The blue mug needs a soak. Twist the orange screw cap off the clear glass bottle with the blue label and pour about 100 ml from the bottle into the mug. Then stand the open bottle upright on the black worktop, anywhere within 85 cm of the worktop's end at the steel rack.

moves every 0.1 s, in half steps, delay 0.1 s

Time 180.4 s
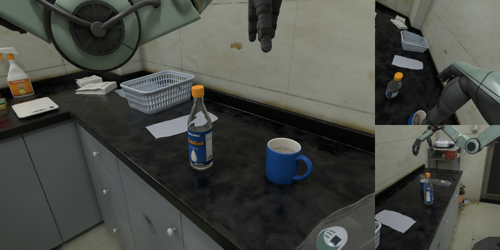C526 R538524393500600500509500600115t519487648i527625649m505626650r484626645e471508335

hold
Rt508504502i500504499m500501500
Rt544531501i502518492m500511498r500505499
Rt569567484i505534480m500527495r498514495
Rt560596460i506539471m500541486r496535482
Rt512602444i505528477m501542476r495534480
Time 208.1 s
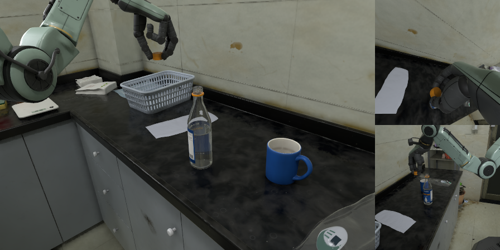C526 R476536438500600500600500506022t519538648i531579649m509579650r486551567e421528367

R500532500e500532500
R500540500e500538500
R500546500e499542497
R500548500e499544497
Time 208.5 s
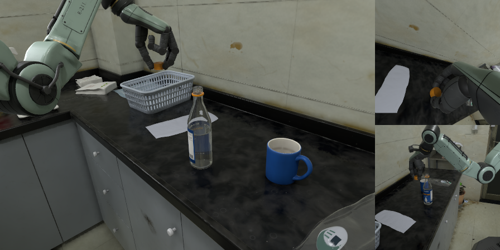C526 R476545438500600500600500506022t519538648i531579649m509579650r486551567e421537367

R500544500e499544497
R500540500e500542500
R500542500e500542500
R500542500e500542500
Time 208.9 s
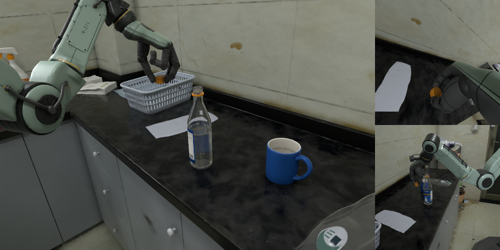C526 R476554438500600500600500506022t519538648i531579649m509579650r486551567e420545366

R500542500e500542500
R500540500e500540500
R500538500e500538500
R498536499e500538500
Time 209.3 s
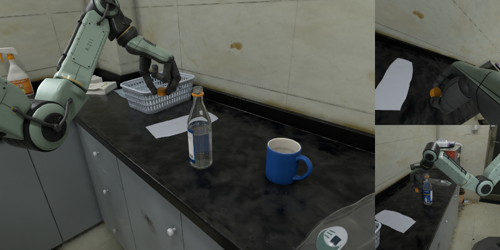C526 R476563438500600500600500506022t519538648i531579649m509579650r486551567e420554366

R498538499e500540500
R500540500e500540500
R500540500e500540500
R500538500t505527490e502540501
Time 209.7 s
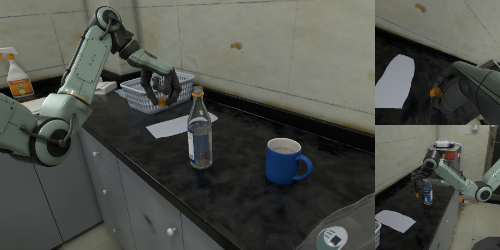C526 R476572438500600500600500506022t519538648i531579649m509579650r486551567e420563366

R500540500e502540501
R500540500e500540500
R500540500e500540500
R500540500e500540500
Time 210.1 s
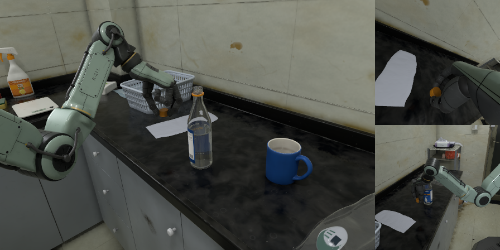C526 R476581438500600500600500506022t521538648i531579649m509579649r486551567e420572366

R500538500e500540500
R500538500e500540500
R500540500e500540500
R500540500e500540500
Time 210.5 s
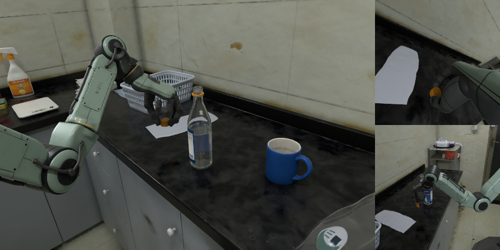C526 R476590438500600500600500506022t521538648i531579649m509579649r486551567e420580366

R500540500t502527490e500540500
R500536500e502538501
R500530500e503536504
R500520500e502528505
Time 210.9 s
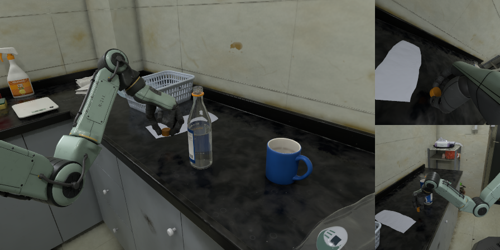C526 R476599438500600500600500506022t520538648i531579649m509579649r486551567e421591367

R500510500e501516503
hold
hold
R501508498
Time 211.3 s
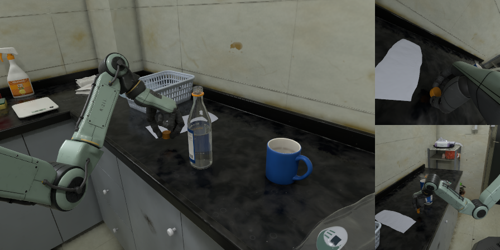C526 R476600438500600500600500506022t520538648i531579649m509579649r486551567e421593367

R501518498
R500522500
R500524500500502500500
R500522500
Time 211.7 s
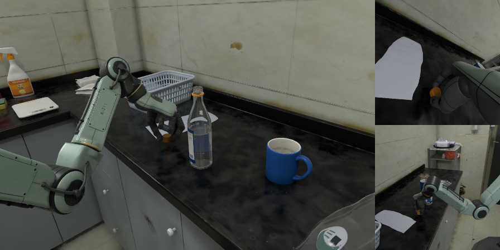C526 R476604438500600500600500506022t520538648i531579649m509579649r486551567e420594366

R500518500
R500512500
R500508500
hold
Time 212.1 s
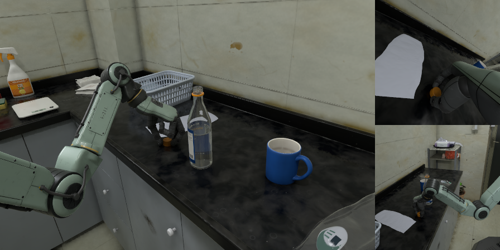C526 R476607438500600500600500505022t520538648i531579649m509579649r486551567e420595365

hold
Rt501514496i498492498m500494498
R501502498t501500500i500499500m500499500
Rt500499500i500501500m500501500
R498500499
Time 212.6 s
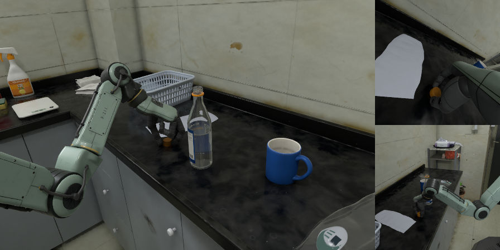C526 R476607438500600500600500505024t521537648i531580650m509580650r486551567e420595365

Rt499500500i500501500m500501500
R500498500t500499500
R500492500t500495500i500505500m500505500r500500501
R500486500t499487500i499510500m500509500r500498506
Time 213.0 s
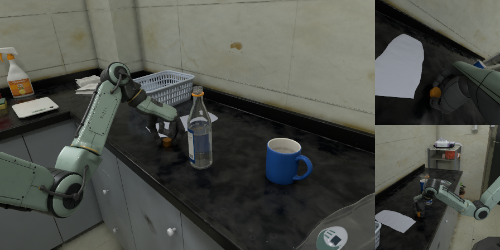C526 R476606438500600500600500505028t520535648i532582650m509581650r486551567e420595365

R500474500t499485500i499513500m500512500r500499506
R500460500t499487500i499512500m500511500r500499506
R500454500t500492500i500507500r500499506
R500456500i500502500m500502500r500499505
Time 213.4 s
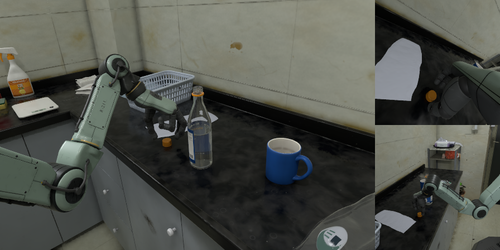C526 R476599438500600500600500505057t519520648i530597650m509595650r486550574e421593367

R500472500i500499500r500499504
Ri500498500
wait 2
Rt500499501i500501501
Rt500493502i499508502m499505501r500499506
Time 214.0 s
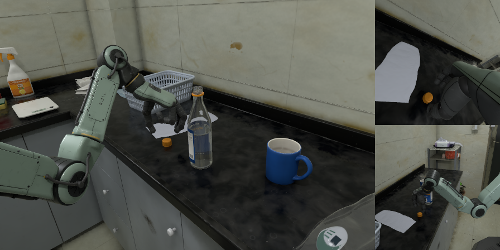C526 R476595438500600500600500505060t519517648i531596650m509596650r487548579e422591369

Rt500483501i498515502m498515501r499503531
Rt500478499i497523499m497524500r498526557
Rt500478497i498520497m498524499r497566556
Rr499567532
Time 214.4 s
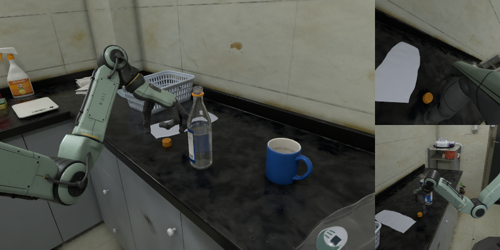C526 R476595438500600500600500505100t519497649i528617651m506615651r485561628e422591369

hold
Rr500518498
Rr500511499
R500498500503500499500t500507501i499495501m499498500r500500499
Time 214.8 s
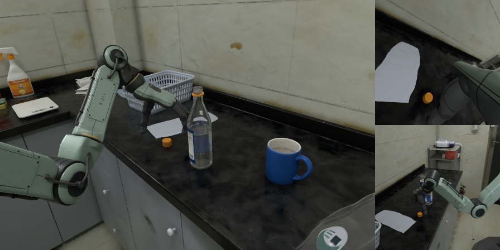C526 R476595438500600500600500505115t519487647i528625649m506626650r484620646e422591369

R497492492508502497500t500510501i499491501m499495500r500495500
R491484481513506495500t500509501i500492501m500492500r500495500
R482476463527512490500t500505500i500495500m500495500r500496500
R475468451538518485500t500502500i500497500m500495500r500496500
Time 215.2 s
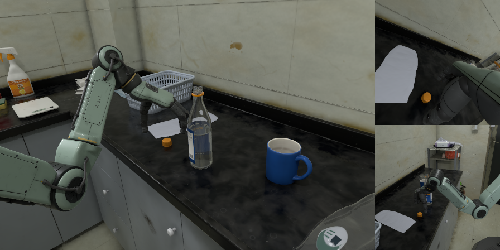C526 R475592436503600508600497502102t520497649i527616650m505619650r484618645e421593367

R468464441544522481500t500502500i500499500m500499500
R466464436550524479500t500500501i500499500m500496500
R466466431554524479500
R465466428557526478500
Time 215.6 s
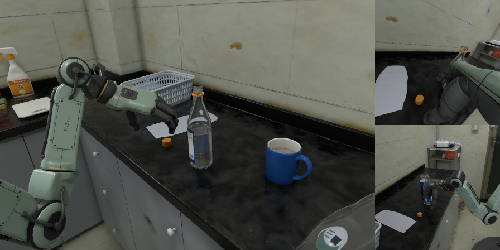C526 R469584424521589541597485482097t520498649i527614650m505615650r484615645e412605352

R465468428558526476500
R480478433555526477500t500500499
R501492441554524479500
R517504449551522480500
